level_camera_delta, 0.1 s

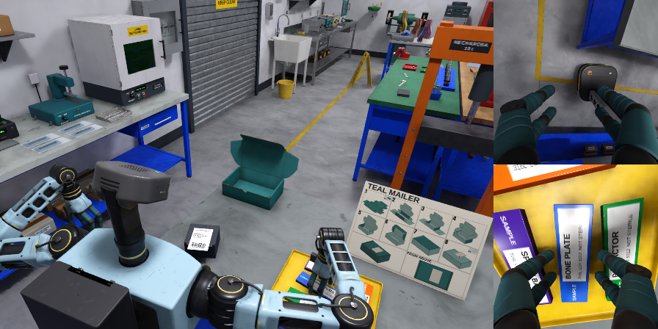R 276 920 734, -1 100 0, -62 -1 -79, 59, tips 19 -38 131, 19 37 131, -19 37 131, -19 -38 131. L -562 800 882, 16 98 -6, 93 -17 -32, 59, tips 19 38 131, 19 -37 131, -19 -38 131, -19 38 131. Base. Camera 950, 1 51 86, 100 -2 0

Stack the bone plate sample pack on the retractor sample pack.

R500513500500500500499t500500500i500500500m500500500r500499500 L500500500500500500501t500500500i500500500m500500500r500500500 B500500500
